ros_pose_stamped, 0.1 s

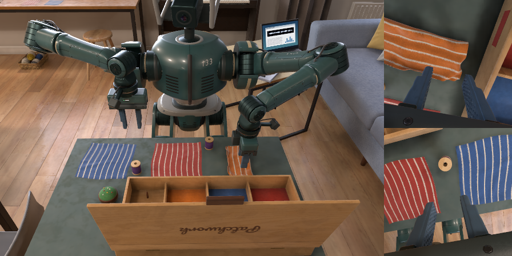R 324 -187 183, 0 0 -100, 0 -100 0, 35. L 380 172 80, -8 0 -100, 100 0 -8, 42. Base. Camera 1060 -9 746, -79 1 -62, 2 100 0
right_pose: {position: {x: 0.3235, y: -0.1867, z: 0.1827}, orientation: {x: -1.000, y: 0.001, z: -0.002, w: 0.002}}
right_gripper: {position: 0.0347}
left_pose: {position: {x: 0.3795, y: 0.1715, z: 0.0802}, orientation: {x: -0.706, y: -0.707, z: 0.027, w: 0.027}}
left_gripper: {position: 0.0425}
base: {forward: 0.0000, left: 0.0000, turn_left: 0.000}

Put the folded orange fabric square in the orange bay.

right_pose: {position: {x: 0.3237, y: -0.1868, z: 0.1824}, orientation: {x: -1.000, y: 0.001, z: -0.002, w: 0.002}}
left_pose: {position: {x: 0.3865, y: 0.1717, z: 0.0562}, orientation: {x: -0.706, y: -0.707, z: 0.035, w: 0.037}}
